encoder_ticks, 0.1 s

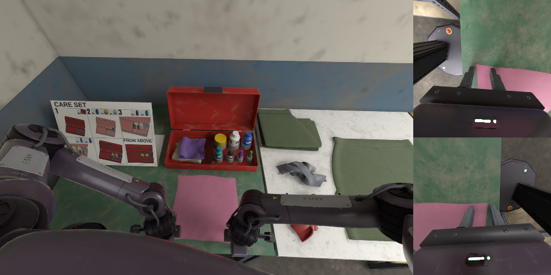R joints 63 18 -117 103 -60 -35 67, 264 -40 13, 3 1 -100, -97 -26 -3, 36. L joints 55 52 -117 120 -45 -46 69, 210 185 13, 3 1 -100, 97 26 3, 36. Torso joints 854. Base. Head 17 52. Camera 126 23 758, 59 18 -79, 30 -96 0
2760,2257,721,3225,1369,1653,2810,36,2669,2644,714,3411,1540,1527,2831,36,854,0,0,2048,2243,2636

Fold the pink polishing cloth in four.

2759,2256,721,3223,1370,1654,2810,27,2669,2641,716,3405,1537,1537,2832,26,853,0,0,2048,2244,2636
